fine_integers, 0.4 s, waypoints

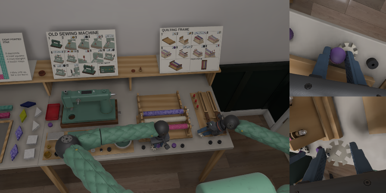R 642 -191 75, 14 65 -75, -7 -74 -66, 44. L 596 98 47, 0 0 -100, -10 99 0, 28. Base. Camera -58 310 1391, 61 -10 -78, -11 -99 4
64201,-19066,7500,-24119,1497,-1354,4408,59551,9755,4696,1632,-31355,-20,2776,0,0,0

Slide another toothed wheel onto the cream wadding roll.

66685,-19350,8500,-22502,4506,136,3418,59845,5293,3696,34,-31453,82,0,-3,-8,-6
